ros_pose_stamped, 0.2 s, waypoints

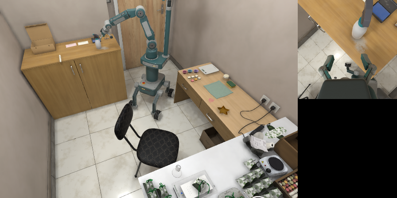R 277 -501 357, 7 -57 -82, -99 -13 1, 65. Base. Camera 1669 817 1249, -62 -32 -72, -46 89 -1
pose: {position: {x: 0.2767, y: -0.5014, z: 0.3574}, orientation: {x: 0.720, y: -0.627, z: 0.220, w: 0.201}}
gripper: {position: 0.0646}
base: {forward: 0.0000, left: 0.0000, turn_left: 0.000}

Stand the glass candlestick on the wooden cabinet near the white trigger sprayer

pose: {position: {x: 0.3028, y: -0.4563, z: 0.3372}, orientation: {x: 0.755, y: -0.587, z: 0.227, w: 0.181}}
base: {forward: 0.0000, left: -0.0002, turn_left: 0.000}
